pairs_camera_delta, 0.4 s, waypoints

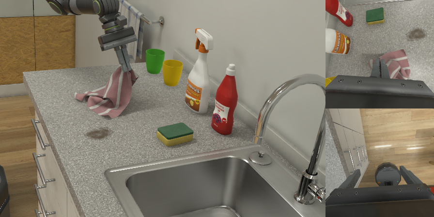R -562 -96 1366, -10 88 46, -91 11 -40, 110. L -117 -131 1519, 29 94 17, -89 33 -31, 3. Camera 1643, 9 -88 -46

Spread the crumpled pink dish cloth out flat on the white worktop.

L: position x=+2 y=+2 z=+3 rotation rx=+0.2 ry=+0.3 rz=-0.5 grip=-3
